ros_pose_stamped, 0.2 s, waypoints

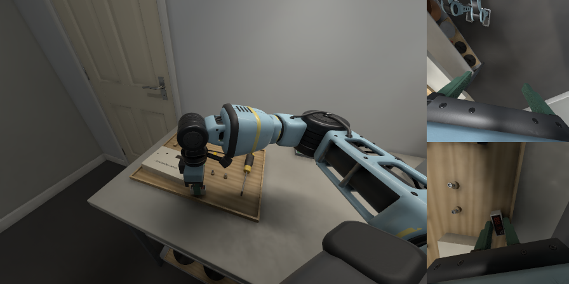R 490 -113 38, 0 0 -100, -90 44 0, 25. L 362 353 209, 0 0 -100, 0 100 0, 110. Base. Head -25 36. Camera 211 -37 422, 73 -34 -59, -42 -91 0
right_pose: {position: {x: 0.4895, y: -0.1129, z: 0.0378}, orientation: {x: -0.529, y: 0.848, z: -0.001, w: 0.001}}
right_gripper: {position: 0.0248}
left_pose: {position: {x: 0.3620, y: 0.3530, z: 0.2087}, orientation: {x: 0.000, y: -1.000, z: 0.000, w: 0.000}}
left_gripper: {position: 0.1100}
base: {forward: 0.0000, left: 0.0000, turn_left: 0.000}
head: {pan: -0.437, tilt: 0.628}

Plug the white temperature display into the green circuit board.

right_pose: {position: {x: 0.4895, y: -0.1131, z: 0.0378}, orientation: {x: -0.526, y: 0.850, z: 0.003, w: -0.001}}
right_gripper: {position: 0.0002}
left_pose: {position: {x: 0.3621, y: 0.3532, z: 0.2088}, orientation: {x: 0.000, y: -1.000, z: 0.000, w: 0.000}}
base: {forward: -0.0004, left: -0.0003, turn_left: 0.000}
